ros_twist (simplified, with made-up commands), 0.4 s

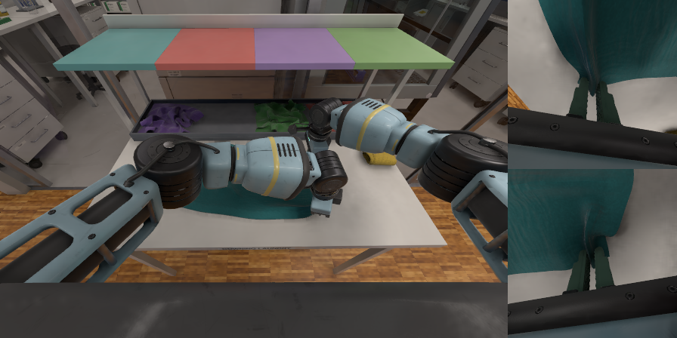R 630 -208 817, 0 0 -100, 100 0 0, 9. L 434 -210 819, 8 -25 -97, 94 -32 15, 13. Base. Head 0 52. Camera 176 0 1334, 62 0 -78, 0 -100 0

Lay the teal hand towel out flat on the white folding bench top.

right_twist: {linear: {x: 0.014, y: -0.001, z: -0.001}, angular: {x: 0.00, y: 0.01, z: 0.00}}
right_gripper: {position: 0.023}
left_twist: {linear: {x: -0.011, y: 0.003, z: 0.001}, angular: {x: 0.00, y: 0.00, z: 0.00}}
left_gripper: {position: 0.022}
cmd_vel: {linear: {x: 0.000, y: 0.000}, angular: {z: 0.000}}
head: {pan: 0.00, tilt: 0.00}
